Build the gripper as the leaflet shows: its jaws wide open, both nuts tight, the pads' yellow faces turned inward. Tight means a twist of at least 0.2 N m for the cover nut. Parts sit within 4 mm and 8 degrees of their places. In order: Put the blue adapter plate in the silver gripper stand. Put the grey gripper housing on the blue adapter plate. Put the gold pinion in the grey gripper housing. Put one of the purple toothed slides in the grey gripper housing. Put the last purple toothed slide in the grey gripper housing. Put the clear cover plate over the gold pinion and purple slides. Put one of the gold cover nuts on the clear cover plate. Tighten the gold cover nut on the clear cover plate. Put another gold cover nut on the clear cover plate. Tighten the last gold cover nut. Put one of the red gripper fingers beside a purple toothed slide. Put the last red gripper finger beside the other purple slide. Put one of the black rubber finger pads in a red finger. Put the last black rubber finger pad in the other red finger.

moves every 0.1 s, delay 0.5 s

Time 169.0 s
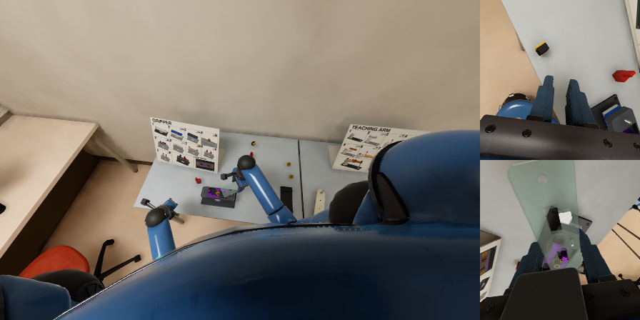C560 R490704325480598496538504408054e545653259 L408709300480588542566480573021e454648203 E484560

R488506503499510502500
R494504501
R499502500500501500500
hold
hold
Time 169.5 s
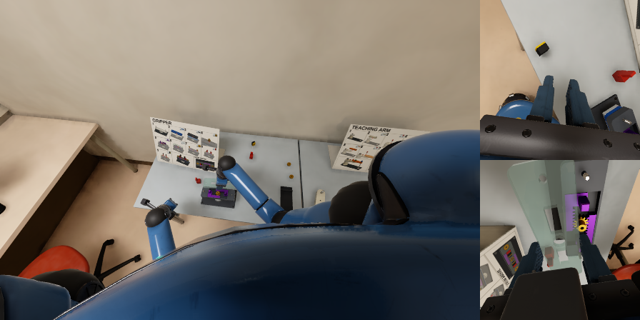C560 R468705329475597502494501400054e537652268 L408709300480588542566480573021e454648203 E484560

R499500493
R498501485
R497504481
R497506480
R498506484
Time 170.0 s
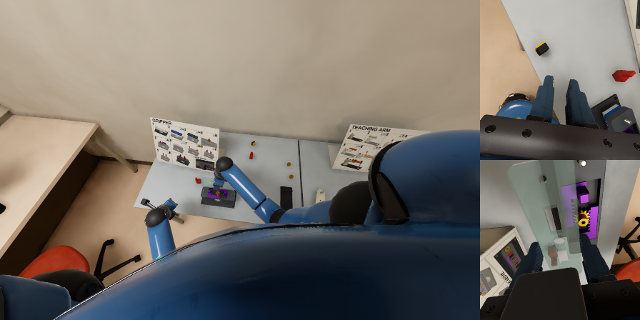C560 R466707329474597503488500401054e535651269 L408709300480588542566480573021e454648203 E484560

R499505490
hold
R500501499
hold
hold
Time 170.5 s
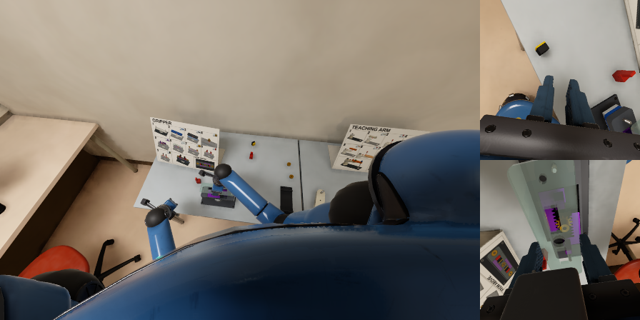C560 R464709321474597503488500401054e538652265 L408709300480588542566480573021e454648203 E484560

hold
R500500500500501500500
R500502500
R500503500
R500504500
R500505500
R500505500
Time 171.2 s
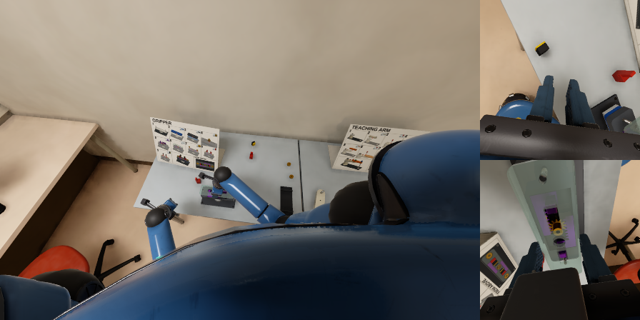C560 R464710319474597503488500401054e539652264 L408709300480588542566480573021e454648203 E484560

R500505500
R500504500
R500504500
R501505500
R501505500
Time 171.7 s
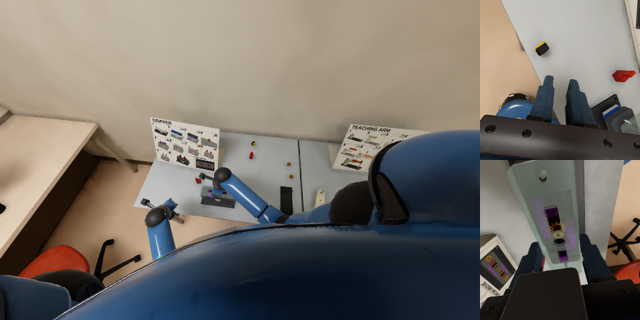C560 R464712319474597503487500401054e539652264 L408709300480588542566480573021e454648203 E484560

R500505500
R500505500
R500505499
R500504499
R500504500
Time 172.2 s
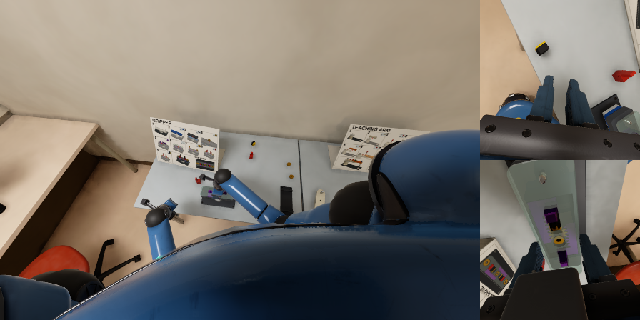C560 R464715319474597503487500401054e539652264 L408709300480588542566480573021e454648203 E484560

hold
R500500500
hold
hold
hold
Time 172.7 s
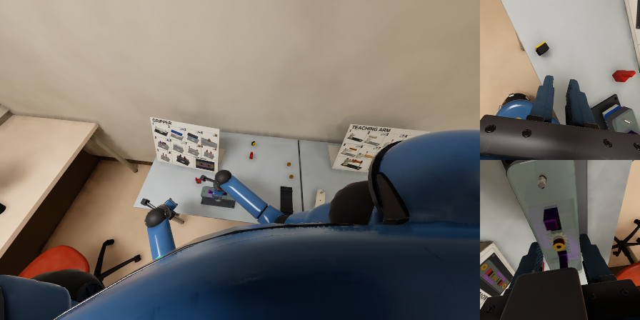C560 R464718319474596504487500401054e539652264 L408709300480588542566480573021e454648203 E484560

hold
hold
R501500500500500499514
R501500500500500499511
hold
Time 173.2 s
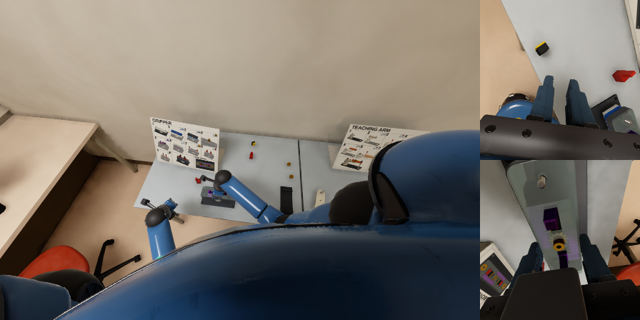C560 R464718319474597503487500401054e539652264 L408709300480588542566480573021e454648203 E484560

R500500500
R500500500500500500500
hold
hold
hold
R502490500 L490500503500497499500
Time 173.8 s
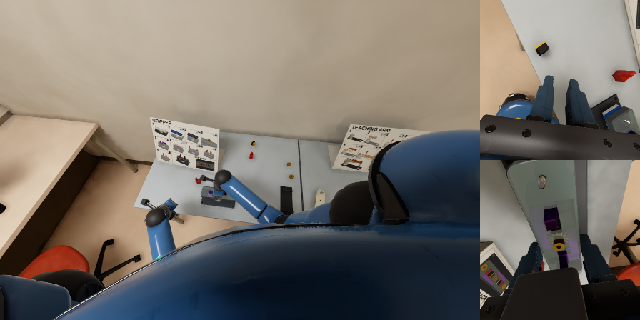C560 R464718319474597503487500401063e539652264 L408709300480588542566480573021e454648203 E484560

R505481500500500500482 L478500507500494499500
R508477499 L469499510500491499500
R512476500500499499500 L462499512500490499500
R521477504501496499500 L455499513500490500500
R532480508502492498500 L453499514500491501500
R542486510502491497500 L457499513500492501500
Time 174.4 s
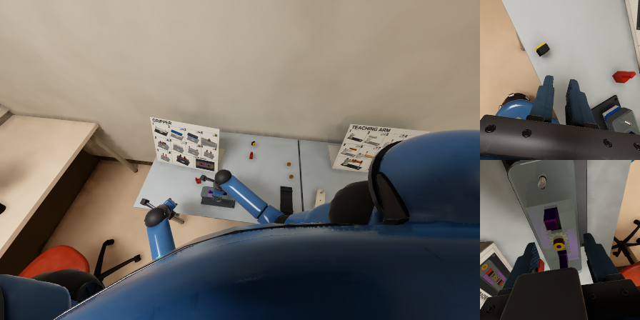C560 R464716319474597503487500401065e539652264 L406709301480588542564480574021e454649205 E484560

R547491512501491496500 L465499510499494502500
R549494513501492496500 L474499508499496502500
R550497514501493496500 L482499506500497501500
R551500514501494496500 L490499502
R551502514500495496500 L497499500
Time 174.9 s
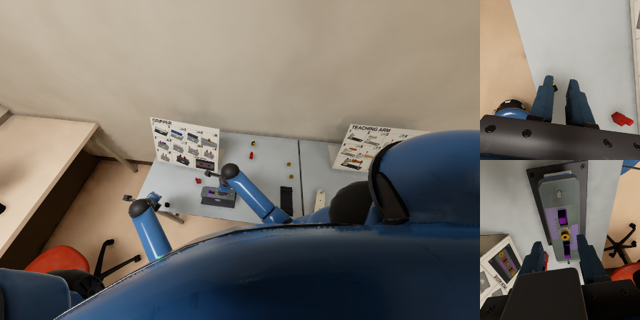C560 R475704321476597504494502400047e544653260 L385708307474589538550479584021e448652221 E484560

R550502515500495496500
R550503515500495495500
R550504515501495495500
R550505515501495496500
R551506515500495496500
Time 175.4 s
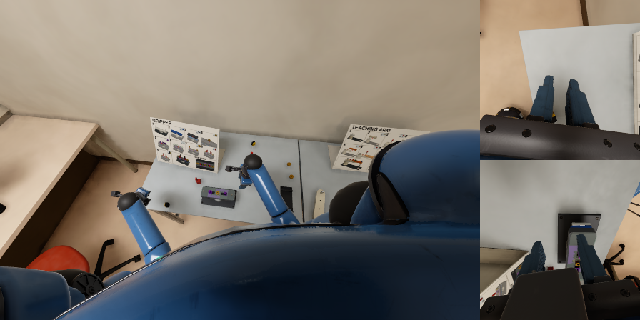C560 R502701328481598503508504400047e547653255 L371708311470588536544480587021e441653230 E484560

R551506516500494495500
R550507516500494495500
R550509515500493496500
R550511515500492496500
R549512515501491496500
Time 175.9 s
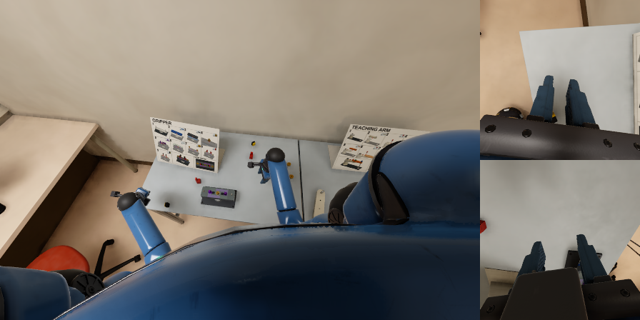C560 R529702336487599502518504402047e546653256 L371708311469588536544480587021e441653230 E484560

R546514514501489496500 L500500500
R543517513500489496500
R535519511500490497500
R525520508500491497500
R515519505500494498500
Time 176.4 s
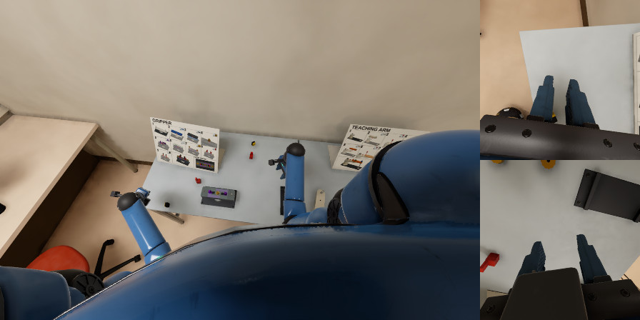C560 R557707345494600500531502405047e547652266 L371708311469588536544480587021e441653230 E484560

R507516502
R503508501
hold
hold
R499508500
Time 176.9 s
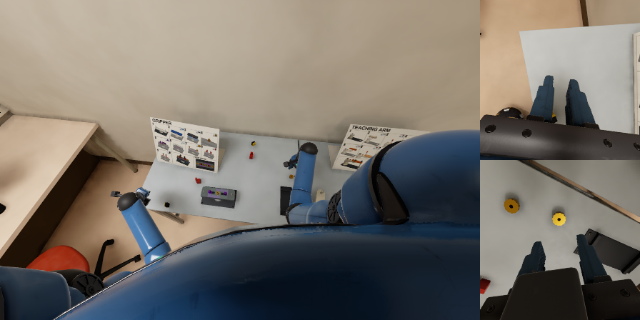C560 R577716351499600500548500412047e552651275 L371708311469588536544480587021e441653230 E484560

R499516500
R499520500500499499500
R500521501
R500521501
R500519500
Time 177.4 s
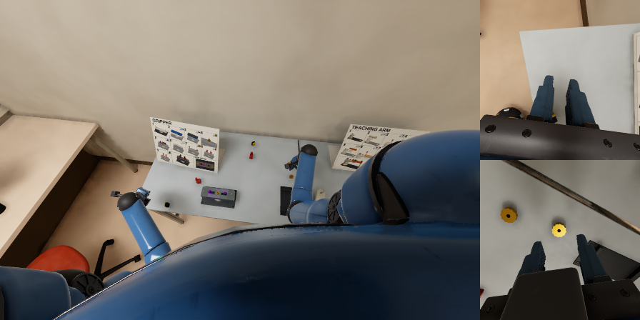C560 R579721351500600500550500413047e553650277 L371708311469588536544480587021e441653230 E484560

R500515500
R500510500
R500505500
hold
hold
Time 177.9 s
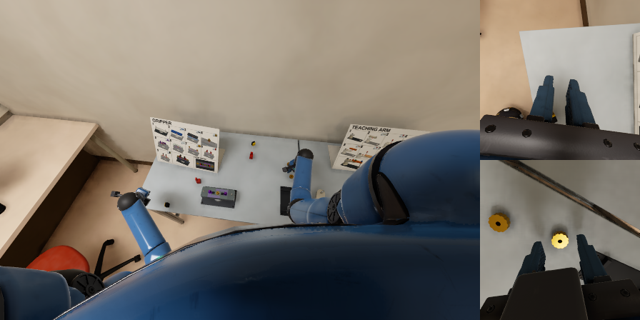C560 R579732352501600500551500414047e553650279 L371708311469588536544480587021e441653230 E484560

R500499500501500500460
R500499500500500500460
R500500499500500500460
R500500500500500500460
hold
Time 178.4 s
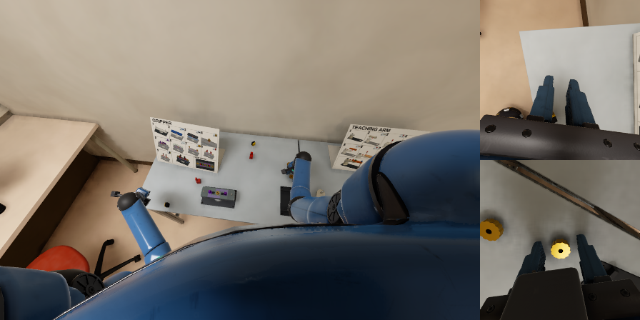C560 R579737352501600500551500414047e554649281 L371708311469588536544480587021e441653230 E484560

hold
hold
hold
hold
hold
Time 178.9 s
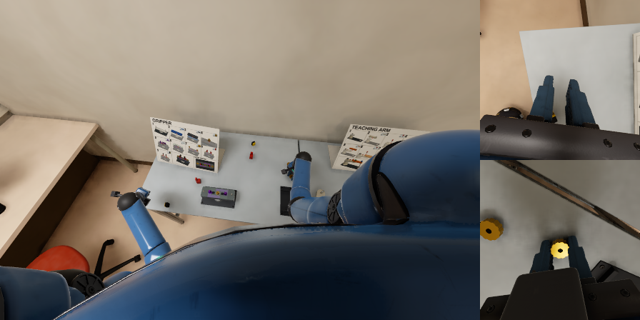C560 R579736352501600500551500414025e554649281 L371708311469588536544480587021e441653230 E484560

R500490500
R499479499
R495474498500496500500
R488472497500491500500
R475472494500483500500
R463475491499475500500
R455479489499470500500
R451482488499468501500
R449486488499466501500
